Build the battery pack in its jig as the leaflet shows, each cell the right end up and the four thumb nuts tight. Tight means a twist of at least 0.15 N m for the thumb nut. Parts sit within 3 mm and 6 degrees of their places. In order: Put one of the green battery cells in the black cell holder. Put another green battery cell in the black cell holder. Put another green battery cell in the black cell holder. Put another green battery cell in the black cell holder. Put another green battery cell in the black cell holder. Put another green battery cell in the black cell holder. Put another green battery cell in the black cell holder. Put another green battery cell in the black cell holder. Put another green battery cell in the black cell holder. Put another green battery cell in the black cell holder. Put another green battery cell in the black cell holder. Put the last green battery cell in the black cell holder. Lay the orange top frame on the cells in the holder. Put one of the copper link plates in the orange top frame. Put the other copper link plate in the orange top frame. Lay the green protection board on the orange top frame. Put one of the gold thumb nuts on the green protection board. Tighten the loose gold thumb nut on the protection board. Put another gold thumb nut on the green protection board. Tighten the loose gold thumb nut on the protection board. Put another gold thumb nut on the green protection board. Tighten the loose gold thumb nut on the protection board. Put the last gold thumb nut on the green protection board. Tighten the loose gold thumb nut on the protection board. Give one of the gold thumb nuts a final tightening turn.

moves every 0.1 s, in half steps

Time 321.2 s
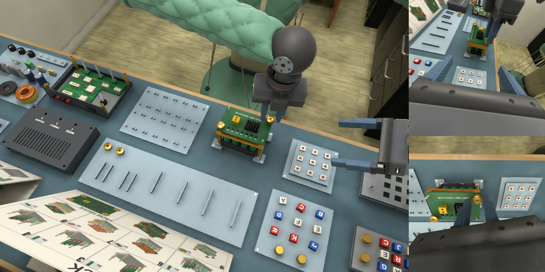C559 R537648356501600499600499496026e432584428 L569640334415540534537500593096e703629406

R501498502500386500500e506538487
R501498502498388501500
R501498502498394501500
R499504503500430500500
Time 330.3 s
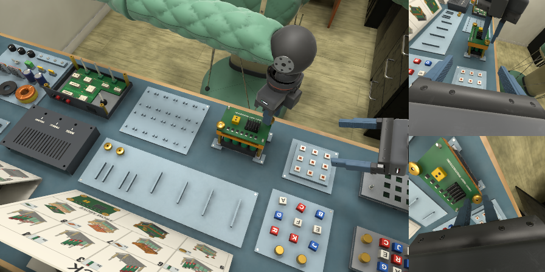C559 R538648356501600500565499576026e431592427 L569640334415540534537500593096e703629406

R499514503
R499512503
R501506502
hold
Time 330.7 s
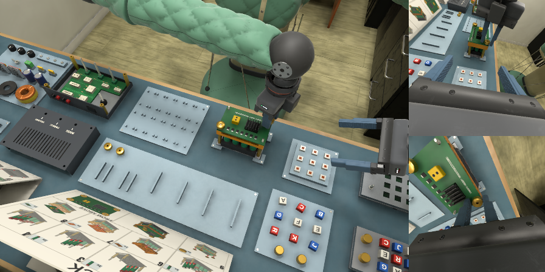C559 R538651356501600500564499577026e431594426 L569640334415540534537500593096e703629406

hold
hold
R498496505500500500474
hold
R499496503
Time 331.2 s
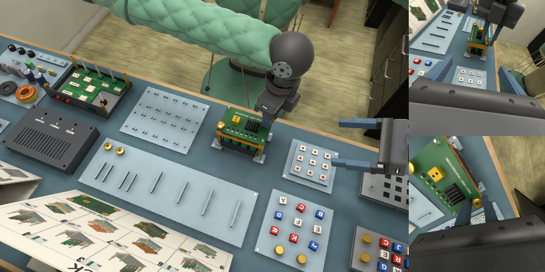C559 R538651357501600500564499577021e431594426 L569640334415540534537500593096e703629406

hold
hold
hold
R498498501500524500500
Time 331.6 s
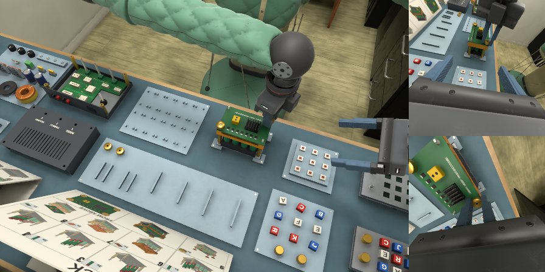C559 R538651357501600500564499576020e431594426 L569640334415540534537500593096e703629406

R499498503500568500500e511488496
R499498503500602500500
R499498503500614500500
R498496501500614500500e515482499
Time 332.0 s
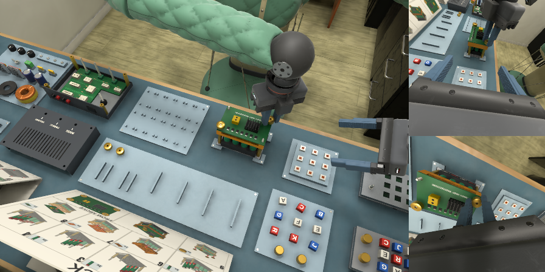C559 R538651356501600499599499516020e432590427 L569640334415540534537500593096e703629406

R498496501500612500500
R498496501500614500500
R499496503500616500500e516476498
R499496503500616500500
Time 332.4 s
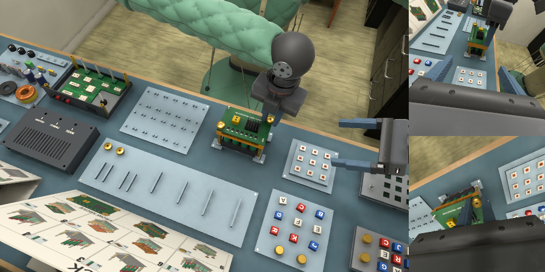C559 R537651357500600499579499439020e433584428 L569640334415540534537500593096e703629406

R499496503500614500500
R497496503500614500500e519476499
R497496503500612500500
R496498501500614500500e522470500
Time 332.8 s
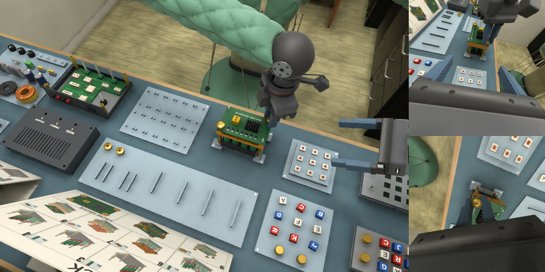C559 R537651357500600499509499400020e435577430 L569640334415540534537500593096e703629406

R496498501500614500500
R496496501500614500500
R496496501500616500500e528470500
R497496503502616499500
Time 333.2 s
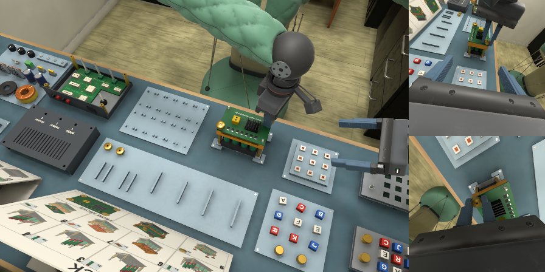C559 R537651357500600500433500426020e438569432 L569640334415540534537500593096e703629406

R497496503500612500500e532466501
R497496503500612500500
R497496503500612500500e537462503
R497496503501614502500
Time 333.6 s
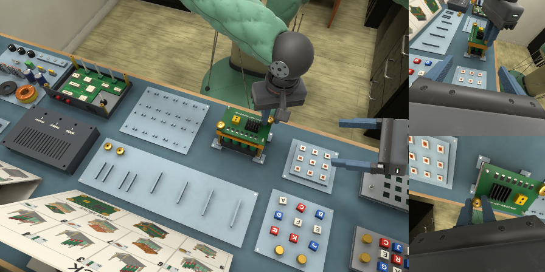C559 R538651357500600500400500498020e442559434 L569640334415540534537500593096e703629406

R499496503501614502500
R499494503500614500500e546462504
R499494503500616500500
R499494503500614500500
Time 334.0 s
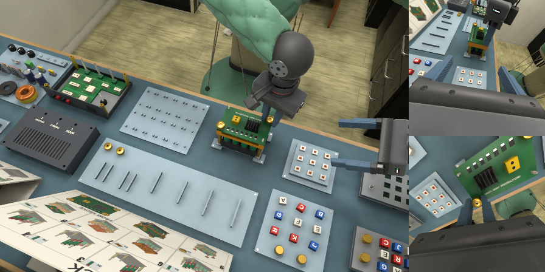C559 R538651357501600500430500572020e450549437 L569640334415540534537500593096e703629406

R499494503500614500500e560458507
R499494503501612502500
R499494503503616501500
R499494503500612500500
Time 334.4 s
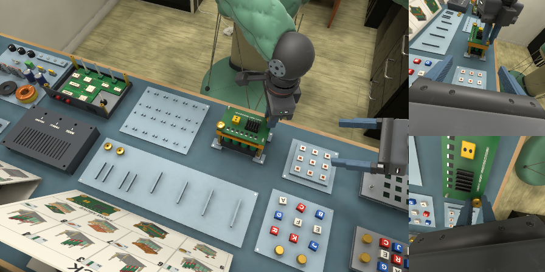C559 R538651357501600501504499600020e461538442 L569640334415540534537500593096e703629406

R499494503500614500500
R499494503500590500500
R499494503500546500500
hold
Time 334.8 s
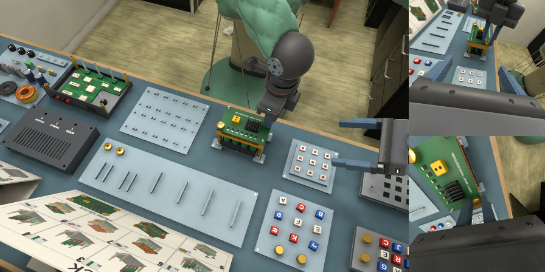C559 R538652357501600500553499585020e471531445 L569640334415540534537500593096e703629406

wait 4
R499492503
hold
hold
R499492503500500500515
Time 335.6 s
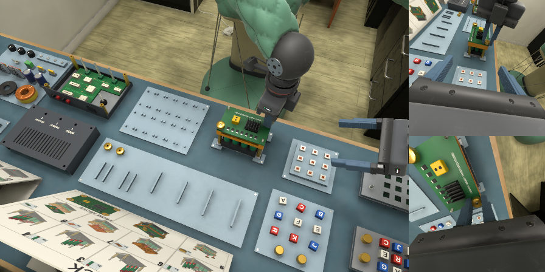C559 R538651357502600500552499585020e471531445 L569640334415540534537500593096e703629406

R499492503500500500506
hold
hold
hold
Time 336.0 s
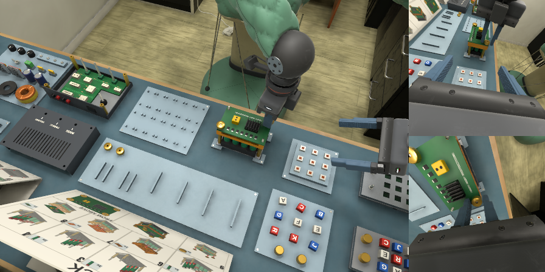C559 R538651357502600500552499585026e471531445 L569640334415540534537500593096e703629406

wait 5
R499498503
hold
hold
R499498503
hold
hold
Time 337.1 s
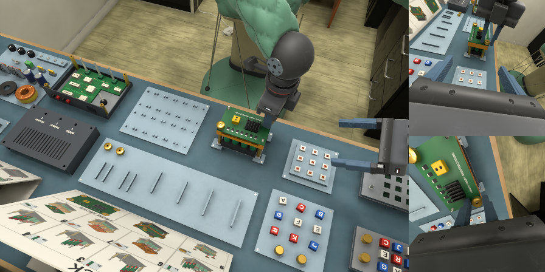C559 R538651357502600500552499585026e471531445 L569640334415540534537500593096e703629406

R499490503498454501500
R499484503498410501500
R496480501500390500500
R499482503500386500500
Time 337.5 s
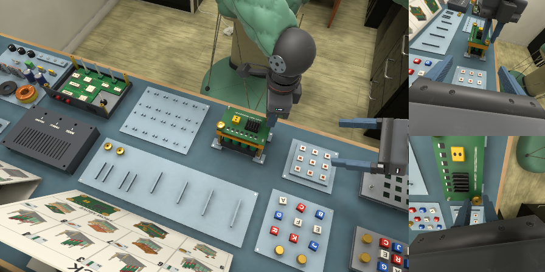C559 R538649357501600500503500600026e462536443 L569640334415540534537500593096e703629406

R501488502500388500500
R501494502498388501500
R499498503498388501500e463562469
R499496503500388500500
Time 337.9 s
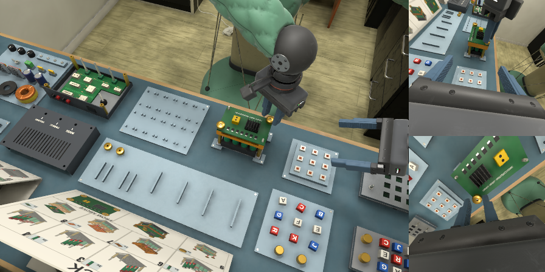C559 R538648357500600501430500571026e451547439 L569640334415540534537500593096e703629406

R499496503500386500500
R499498503500386500500e471564473
R499500503500386500500
R499498503500388500500
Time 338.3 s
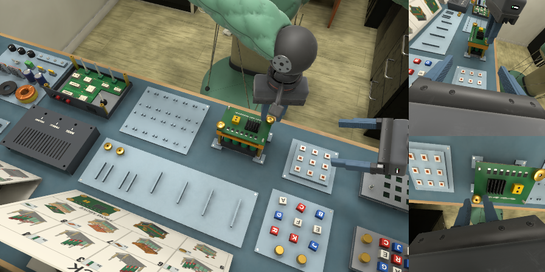C559 R538648357500600501400500497026e443557435 L569640334415540534537500593096e703629406

R499498503497386499500e481558477
R499498503497388499500
R500496504500388500500
R500496504500388500500e492554478
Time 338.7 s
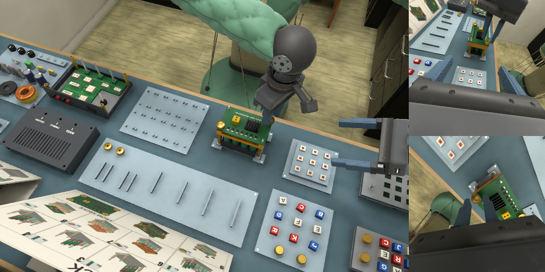C559 R537648357499600500434500424026e438567432 L569640334415540534537500593096e703629406

R501498502500388500500
R499498503500386500500
R499496503500388500500e497548482
R499496503498386501500
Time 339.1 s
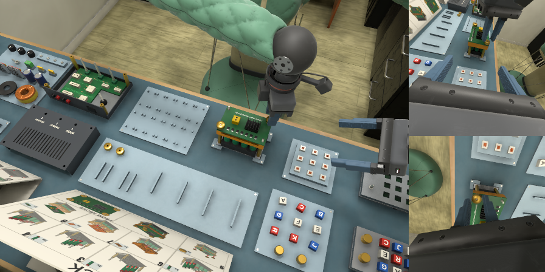C559 R537648357500600500510500401026e435576430 L569640334415540534537500593096e703629406

R499496503498388501500
R499498503500384500500e500546483
R499498503500388500500
R499498503500386500500
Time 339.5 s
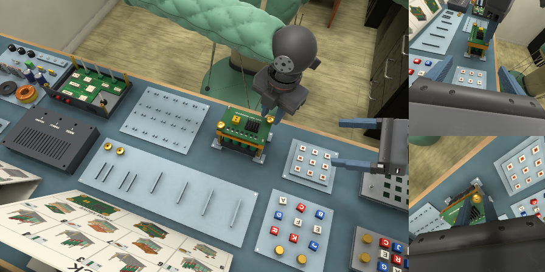C559 R537648356500600499580499440026e433583428 L569640334415540534537500593096e703629406

R499498503500388500500e503538486
R501496502500386500500
R501496504498386501500
R500498504498386501500
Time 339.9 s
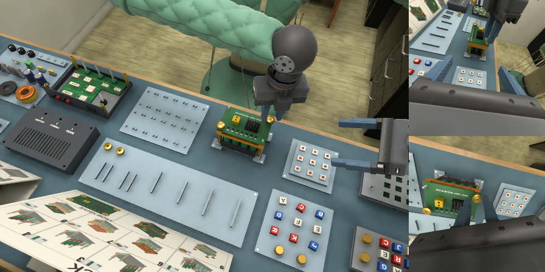C559 R538648356501600499599499517026e432589427 L569640334415540534537500593096e703629406

R499498503500388500500e507532489
R499498503500396500500
R499506503500430500500
R499510503500474500500
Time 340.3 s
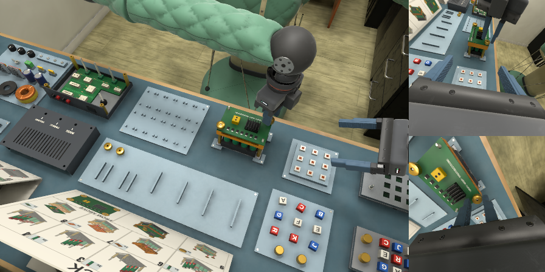C559 R538648356501600500565499576026e431594426 L569640334415540534537500593096e703629406

R500512504
R500512504
hold
R499502503
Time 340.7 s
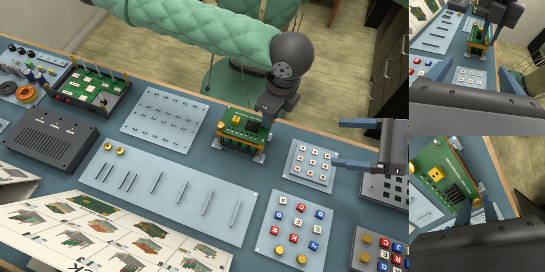C559 R538651357501600500564499577026e431596426 L569640334415540534537500593096e703629406

R499498503
hold
R499496503498500501474
hold
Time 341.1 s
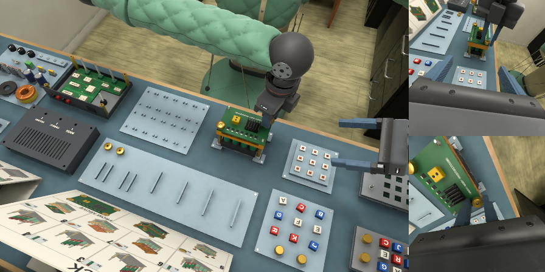C559 R538651357501600500564499577026e431596426 L569640334415540534537500593096e703629406

hold
hold
R499496503500508500500
R499496503500546500500
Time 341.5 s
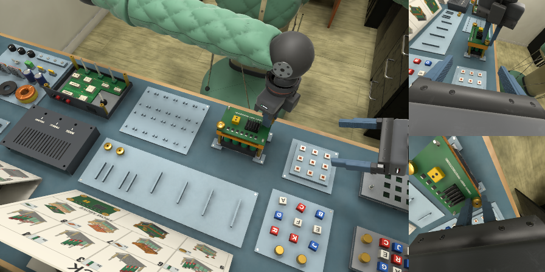C559 R538651357501600500565500576020e431595426 L569640334415540534537500593096e703629406

R499496503500586500500e512488498
R499496503500608500500
R496496501500614500500
R496496501500616500500e512482498
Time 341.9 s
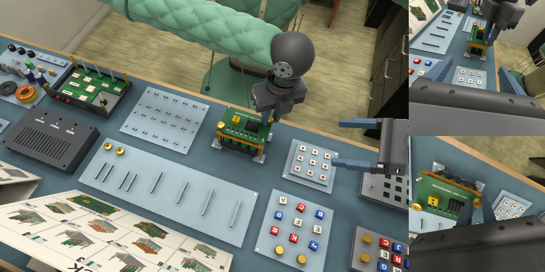C559 R538651357501600499599499515020e431591427 L569640334415540534537500593096e703629406

R496496501500612500500
R497496503500614500500
R497496503500616500500e515476499
R496496501500612500500
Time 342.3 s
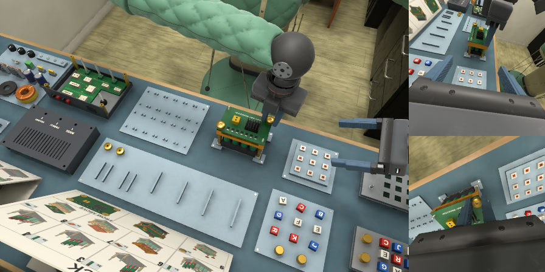C559 R538651357501600499580499439020e432586428 L569640334415540534537500593096e703629406

R494496502500616500500
R494496502500612500500e517476500
R494496502500614500500
R494496502501616502500
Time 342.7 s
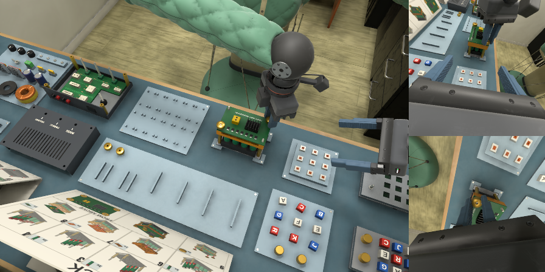C559 R537651357501600499509499400020e434579429 L569640334415540534537500593096e703629406

R495496504501614502500e523470500
R495494504501614502500
R497494503500612500500
R496496501500612500500e528466500
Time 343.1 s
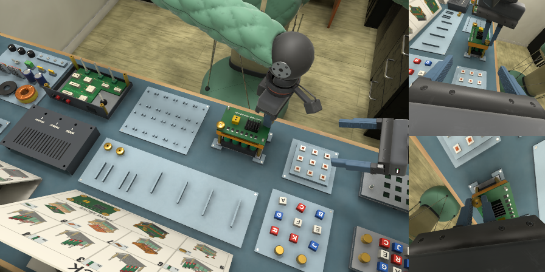C559 R537651357500600500434500425020e436571431 L569640334415540534537500593096e703629406

R496496501500616500500
R496494501501614502500
R496494501501614502500e536464504
R496494501500612500500
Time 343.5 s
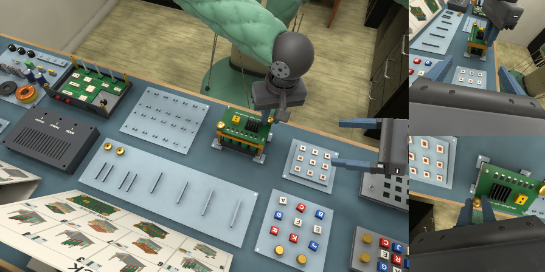C559 R538651358500600500400500498020e441562433 L569640334415540534537500593096e703629406

R497494503500614500500
R497494503500616500500e544458505
R497494503501612502500
R497494503501612502500
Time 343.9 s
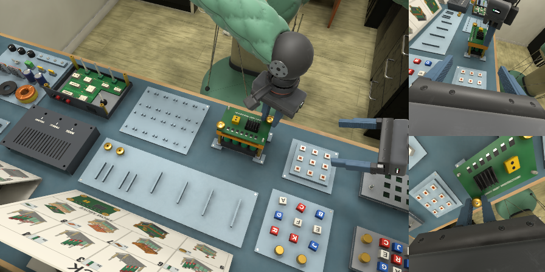C559 R538652357501600500429500571020e448551437 L569640334415540534537500593096e703629406

R497494503501616502500
R497494503500614500500e560460507
R497494503500614500500
R497494503500614500500
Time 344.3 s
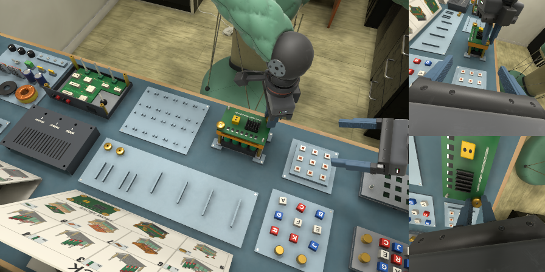C559 R538652357502600500504500600020e458541441 L569640334415540534537500593096e703629406

R497494503501608502500
R496494501501568502500
hold
R496494501500504500500
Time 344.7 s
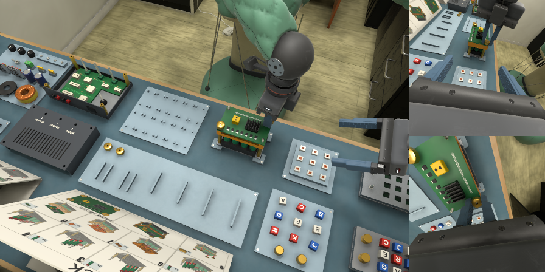C559 R538652357501600500552499585020e466534444 L569640334415540534537500593096e703629406

hold
R497494503500500500514
R497494503500500500506
hold
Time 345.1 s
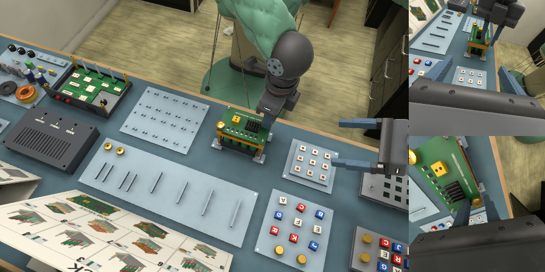C559 R538651357502600500553499585034e466534444 L569640334415540534537500593096e703629406

hold
R501498502
hold
R499498503500494500500
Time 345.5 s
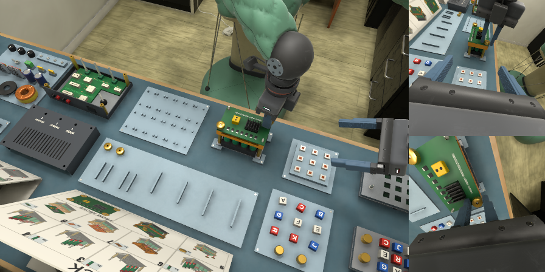C559 R538651357502600500553499585026e466534444 L569640334415540534537500593096e703629406

R499496503500468500500
R499496503498438501500
R499496503498424501500
R500498504500422500500
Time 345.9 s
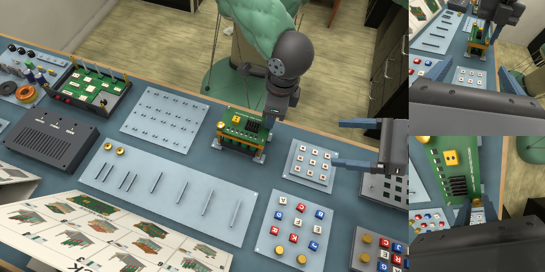C559 R538651357501600500519500598026e460539442 L569640334415540534537500593096e703629406

R499498503500422500500
R501498502500424500500
R501496502500452500500
R499496503500482500500
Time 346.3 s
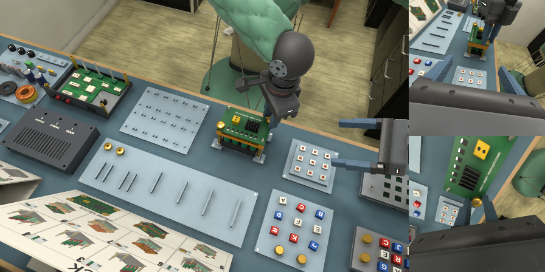C559 R538651357501600501471499596026e453545439 L569640334415540534537500593096e703629406

hold
hold
R499498503500502500474
hold
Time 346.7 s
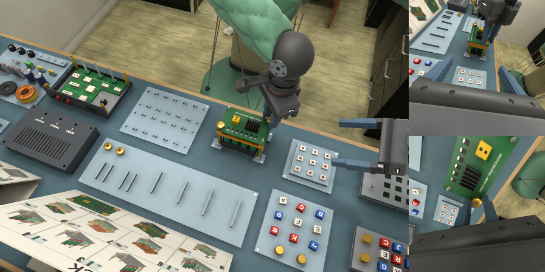C559 R538651357501600501470499595025e453546439 L569640334415540534537500593096e703629406

hold
hold
hold
R499496503498508501500
R499496503498518501500
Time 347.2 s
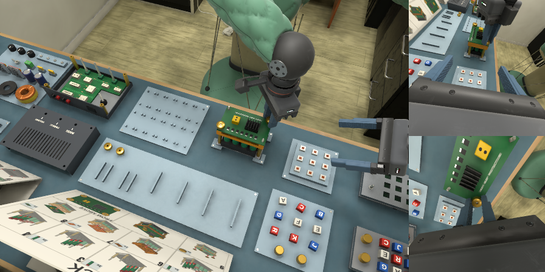C559 R538651357501600501472500596020e454545439 L569640334415540534537500593096e703629406

R500496504500522500500
R499496503500520500500
R499496503500514500500
hold
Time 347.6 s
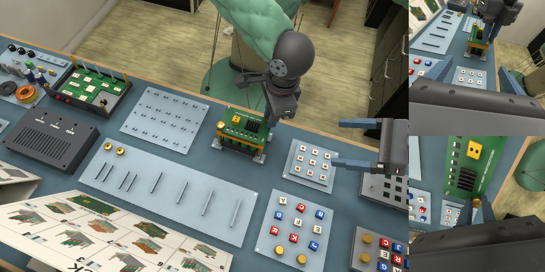C559 R538651357501600500485500599020e455543440 L569640334415540534537500593096e703629406

hold
R499498503500512500500
R499498503500524500500
R499498503500530500500
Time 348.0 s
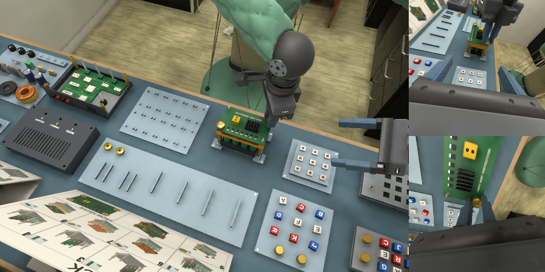C559 R538651357501600500493500600020e457542440 L569640334415540534537500593096e703629406

R499498503500530500500
R499498503500520500500
hold
hold
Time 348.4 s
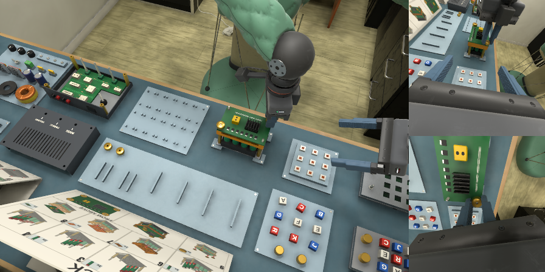C559 R538651357501600500507500600020e458541441 L569640334415540534537500593096e703629406

R499496503500514500500
R499496503500528500500
R499496503500534500500
R499496503500532500500
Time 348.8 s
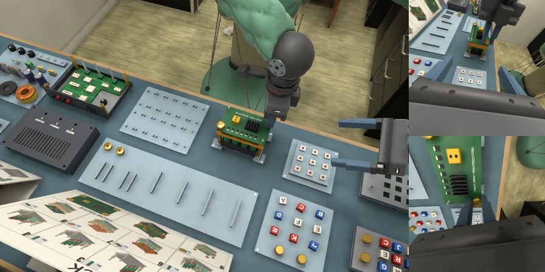C559 R538651357501600500522499597020e461539442 L569640334415540534537500593096e703629406

R499496503500522500500
hold
hold
R499496503500512500500
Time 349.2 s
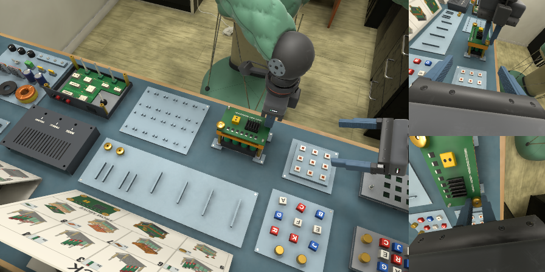C559 R538651357501600500532499595020e462537442 L569640334415540534537500593096e703629406

R499498503500522500500
R499496503500528500500
R499496503500526500500
R499496503500518500500
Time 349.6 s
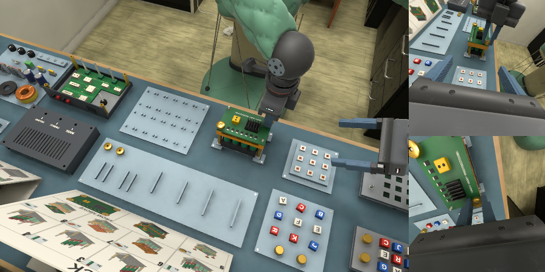C559 R538651357501600500547499588020e465535443 L569640334415540534537500593096e703629406

hold
hold
R499496503500500500514
R499496503500500500506
